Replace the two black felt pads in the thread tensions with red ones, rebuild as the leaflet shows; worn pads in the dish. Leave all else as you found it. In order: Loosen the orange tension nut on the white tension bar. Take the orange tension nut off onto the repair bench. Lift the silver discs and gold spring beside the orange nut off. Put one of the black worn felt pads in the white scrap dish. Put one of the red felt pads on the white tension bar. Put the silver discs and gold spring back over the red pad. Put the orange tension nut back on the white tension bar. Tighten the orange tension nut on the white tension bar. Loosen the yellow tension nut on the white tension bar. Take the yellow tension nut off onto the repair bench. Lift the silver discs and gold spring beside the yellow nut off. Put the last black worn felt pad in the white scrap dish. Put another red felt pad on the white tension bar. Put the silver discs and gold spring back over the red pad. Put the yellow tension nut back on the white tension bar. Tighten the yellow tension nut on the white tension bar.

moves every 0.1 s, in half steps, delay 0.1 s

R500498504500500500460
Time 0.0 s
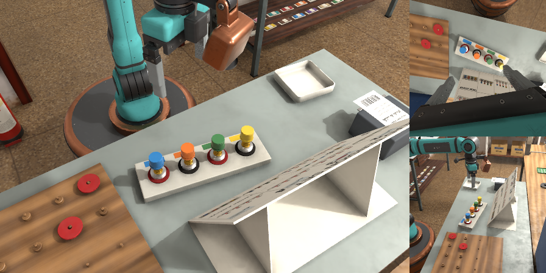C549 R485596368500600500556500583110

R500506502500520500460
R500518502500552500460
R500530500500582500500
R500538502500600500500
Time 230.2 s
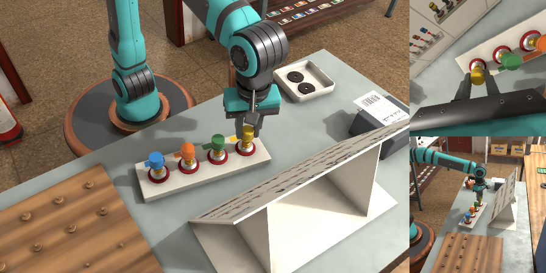C549 R519649379500600500400500499029

R500498504502656500500
R500498504500658500500
R500498504500658500500
R500498504500658500500
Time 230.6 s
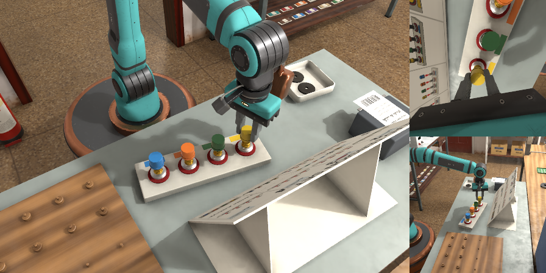C549 R519649379500600500430500572029

R500498504500658500500
R500498504500658498500
R498498504500658498500
R498498504500656498500
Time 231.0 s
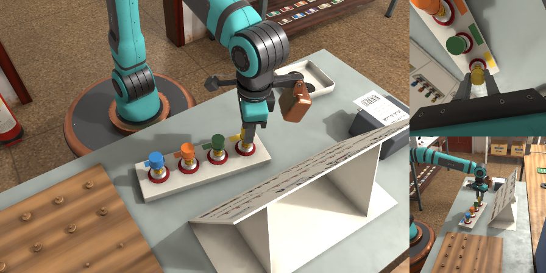C549 R519649379500600500516500599029

R498498504500656498500
R498498504500658498500
R498498504500658500500
R498498504500658500500
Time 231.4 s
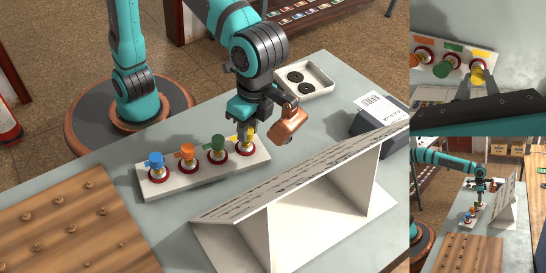C549 R519649379500600500583500556029

R500498504500658500500
R500498504500658500500
R500498504500658500500
R500498504500658500500
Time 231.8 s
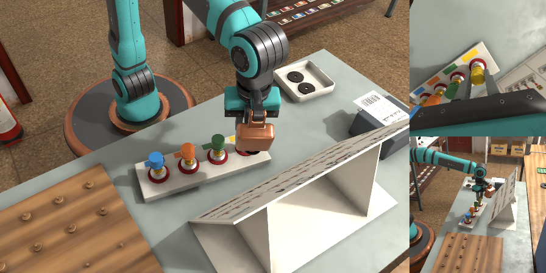C549 R519650379500600500599500487029

R500498504500658500500
R500498504500658500500
R500498504500658500500
R500498504500658500500
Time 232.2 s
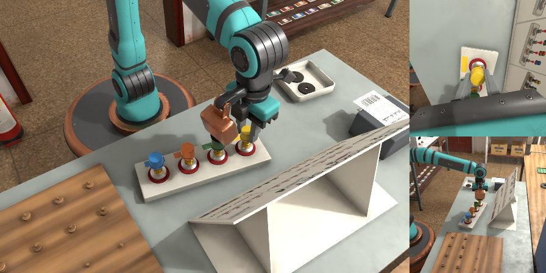C549 R519650379500600500558500419029

R500498504500658500500
R500498504500658500500
R500498504500656500500
R500498504500628500500
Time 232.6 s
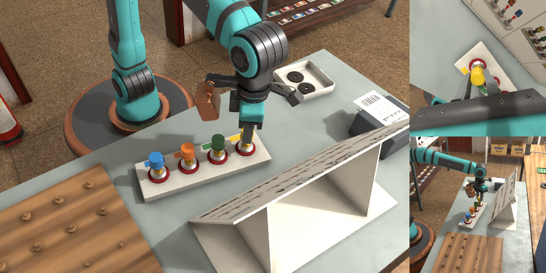C549 R519650379500600500480500402029

R500498502500584500500
hold
hold
hold
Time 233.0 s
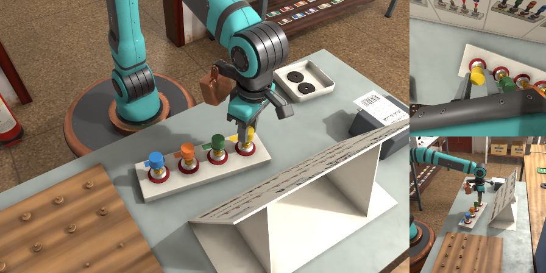C549 R519650379500600500438500421028

hold
R500498502500500500514
R500498502500500498510
hold
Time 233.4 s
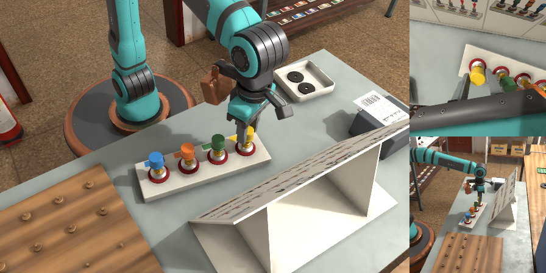C549 R519650379500600500438500422040

R498496504500474500500
R498498502500432500500
R500498502500390500500
R500498502500364500500
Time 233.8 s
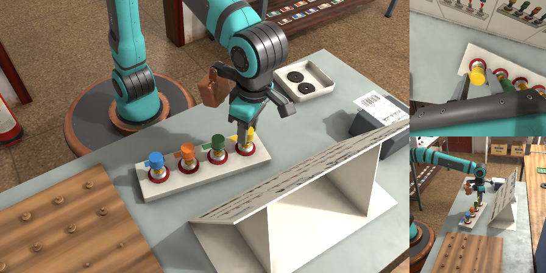C549 R519650379500600500452500413038

R500496502500354500500
R500496502498350500500
R500496502498350500500
R498498504498350500500
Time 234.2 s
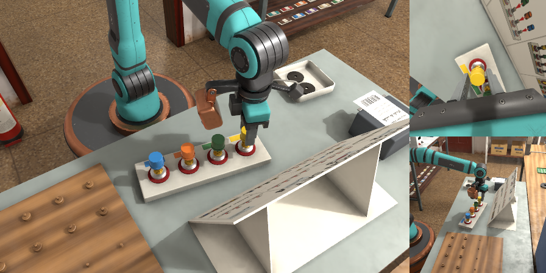C549 R519650378500600500534500406038

R498498504500350500500
R498498504500350500500
R500498502500350500500
R500496502500350500500
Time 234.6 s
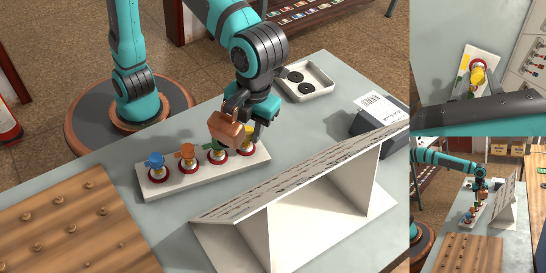C549 R519650379500600500590500457038

R500496502500350500500
R498498502500350498500
R498498502500350498500
R498498502500350498500
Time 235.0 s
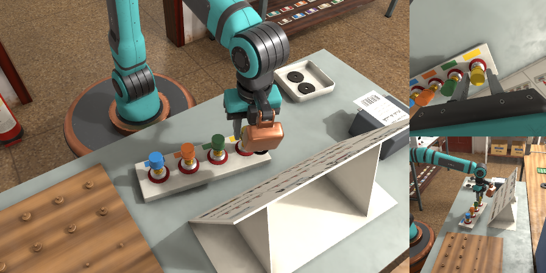C549 R519650379500600500597500524038

R498498504498376500500
R500498504498418500500
hold
hold
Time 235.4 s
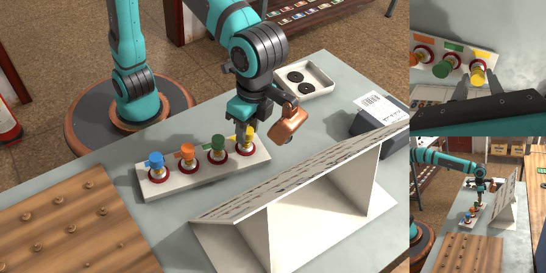C549 R519650379500600500564500577038

hold
hold
R498496502500500500462
hold
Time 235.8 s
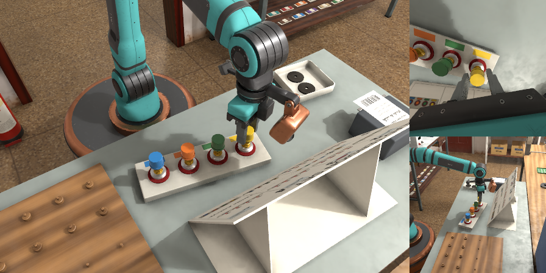C549 R519650379500600500562500578038

hold
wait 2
R500498502500526500500
R500498502500566500500
R500498502500606500500
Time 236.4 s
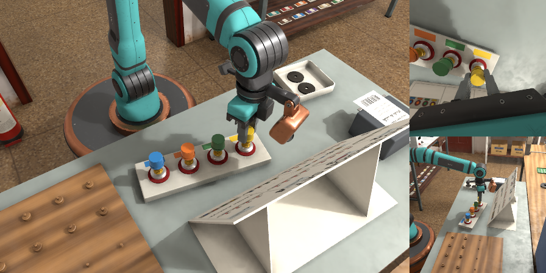C549 R519650379500600500566500575028

R500498502500628500500
R500498502500638500500
R500498502500640500500
R500498502500642500500
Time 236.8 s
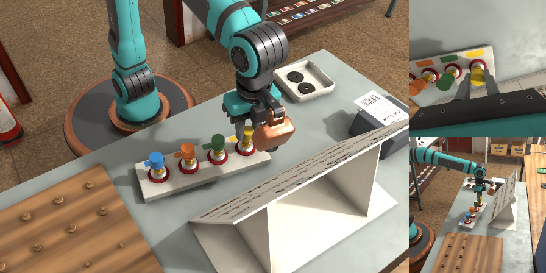C549 R519650379500600500596500529028

R498498502500642498500
R498498502500644498500
R498498504500644498500
R498498502500644500500
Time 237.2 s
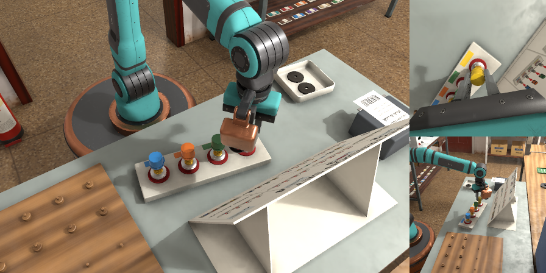C549 R519650379500600500586500449028

R498498502500642500500
R498498502500630500500
R498498502500612500500
R498498502500580500500
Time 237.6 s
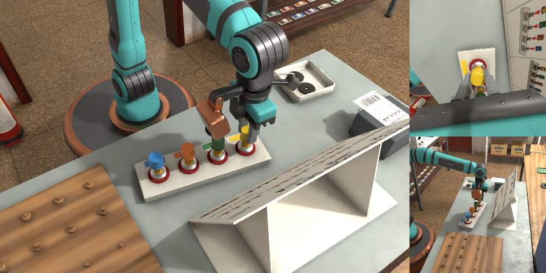C549 R519650379500600500538500407028

R498498502500548500500
hold
hold
hold
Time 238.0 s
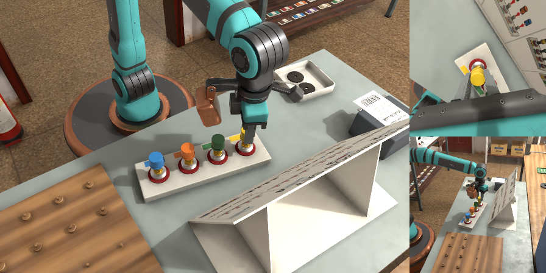C549 R519650379500600500504500400028

hold
R498498502498502500516
hold
hold
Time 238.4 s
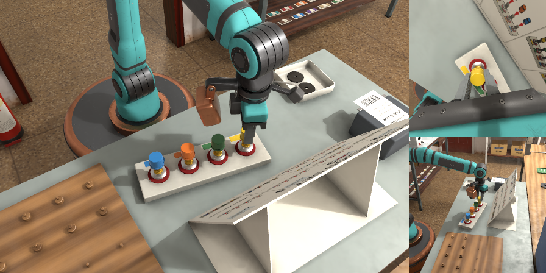C549 R519650379500600500503500400044

hold
hold
hold
R498472504
R498444504500500500536
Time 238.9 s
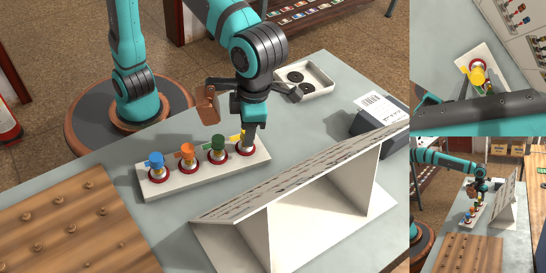C549 R519650379500600500503500400044

R492406512
R483384525
R467380547
R454388566
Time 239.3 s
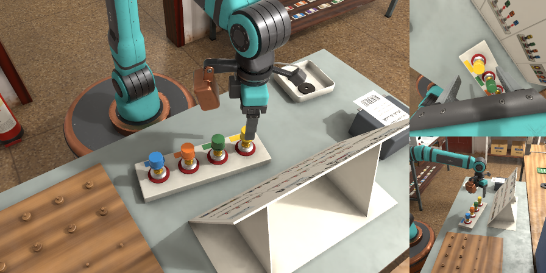C549 R518637380500600500503500400080

R452410568
R458434557
R473460537
hold
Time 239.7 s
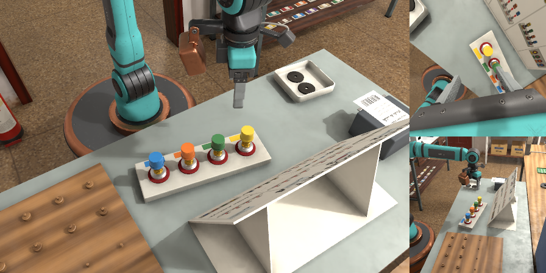C549 R511623390500600499503499400080

hold
hold
hold
hold
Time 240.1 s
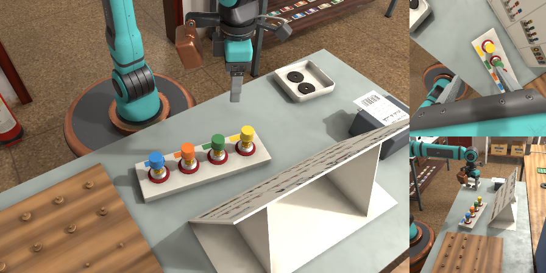C549 R510623391500600500503500400080

hold
hold
hold
hold
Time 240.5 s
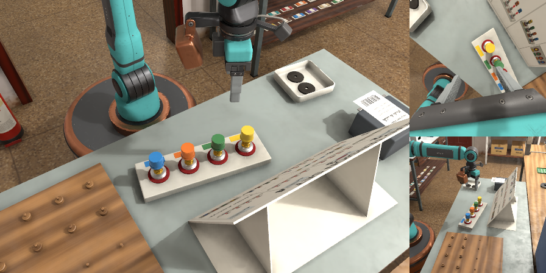C549 R510622391500600500503500400080

hold
hold
hold
hold
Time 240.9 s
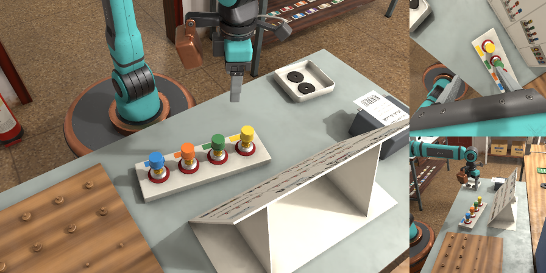C549 R510623391500600500503500400080

done
